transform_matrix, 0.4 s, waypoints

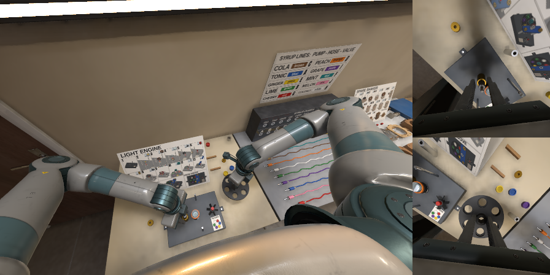R 341 -244 128, 0 0 -100, 49 -87 0, 31. L 285 38 91, -6 -11 -99, 86 -51 1, 35. Base. Camera 129 -24 810, 62 -18 -76, -28 -96 0
right matrix: 0.872 0.489 0.001 0.341 0.489 -0.872 0.001 -0.244 0.001 0.000 -1.000 0.128; gripper: 0.031
left matrix: 0.503 0.863 -0.058 0.285 0.856 -0.506 -0.109 0.038 -0.123 0.005 -0.992 0.091; gripper: 0.035
base: 0.000 0.000 0.000

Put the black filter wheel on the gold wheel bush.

right matrix: 0.879 0.477 -0.002 0.319 0.477 -0.879 0.001 -0.073 -0.001 -0.001 -1.000 0.176; gripper: 0.000
left matrix: 0.506 0.862 -0.018 0.360 0.862 -0.506 -0.033 0.158 -0.038 0.001 -0.999 0.141
